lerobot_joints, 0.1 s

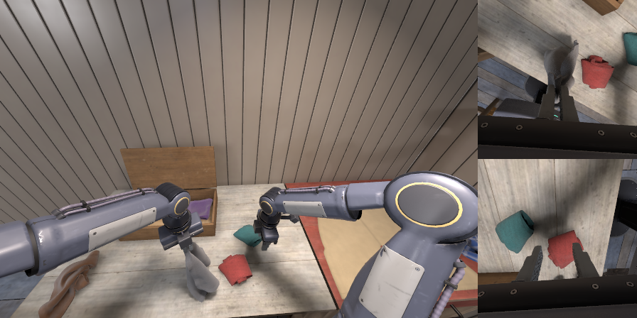R joints 0 24 20 116 -31 51 -51, 384 -124 194, 0 7 -100, -100 -3 -1, 44. L joints -19 8 6 117 -21 64 -119, 337 137 275, 0 0 -100, 43 -90 0, 7. Torso joints 563. Base. Camera 60 -7 796, 83 -6 -56, -8 -100 0
{"right_j1.pos": 0.5, "right_j2.pos": 24.1, "right_j3.pos": 20.4, "right_j4.pos": 116.4, "right_j5.pos": -31.3, "right_j6.pos": 50.6, "right_j7.pos": -51.1, "right_grip.pos": 40, "left_j1.pos": -18.9, "left_j2.pos": 8.4, "left_j3.pos": 6.0, "left_j4.pos": 117.5, "left_j5.pos": -21.3, "left_j6.pos": 64.4, "left_j7.pos": -118.5, "left_grip.pos": 6, "t1.pos": 562.9, "forward.pos": 0.0, "left.pos": 0.0, "turn_left.pos": 0.0}

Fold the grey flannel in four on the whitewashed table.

{"right_j1.pos": -0.1, "right_j2.pos": 24.8, "right_j3.pos": 20.0, "right_j4.pos": 116.2, "right_j5.pos": -32.2, "right_j6.pos": 50.6, "right_j7.pos": -50.2, "right_grip.pos": 40, "left_j1.pos": -17.6, "left_j2.pos": 8.3, "left_j3.pos": 5.3, "left_j4.pos": 118.8, "left_j5.pos": -21.7, "left_j6.pos": 62.7, "left_j7.pos": -120.1, "left_grip.pos": 4, "t1.pos": 562.9, "forward.pos": 0.0, "left.pos": -0.1, "turn_left.pos": 0.0}
